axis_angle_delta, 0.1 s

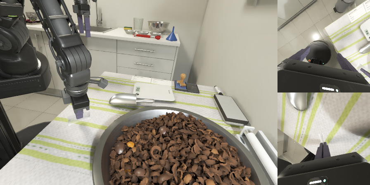R 212 -470 802, 2 34 -94, -5 -94 -34, 2. L 390 -38 1023, 0 0 -100, 0 -100 0, 110. Camera 125 -958 1177, 52 69 -50, 82 -56 7

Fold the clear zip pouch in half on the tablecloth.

right position: -0.2 -1.3 -1.0; rotation: 1.00 0.03 0.02 0.1; gripper: 0.1
left position: 0.0 0.0 0.0
